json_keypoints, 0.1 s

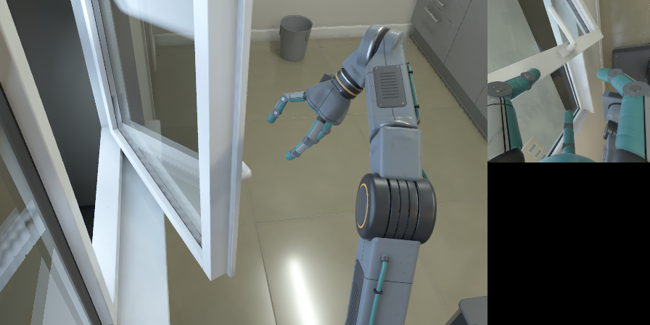R 90 -483 1325, 58 1 -81, -57 72 -40, 98, tips 0 -57 146, 49 28 147, -49 28 147. Camera 327 188 1989, -14 -67 -73, -99 15 5
{"arm": {"points": [20.0, -484.0, 1422.6, 123.5, -525.3, 1348.7, 56.3, -440.9, 1301.4], "thumb": [0.0, -56.9, 146.4], "index": [49.4, 28.2, 146.5], "middle": [-49.5, 28.2, 146.5]}}

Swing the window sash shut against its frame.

{"arm": {"points": [4.6, -516.1, 1387.2, 122.5, -549.8, 1333.2, 52.4, -479.3, 1267.6], "thumb": [0.0, -57.3, 146.4], "index": [50.2, 28.5, 146.4], "middle": [-50.2, 28.5, 146.4]}}
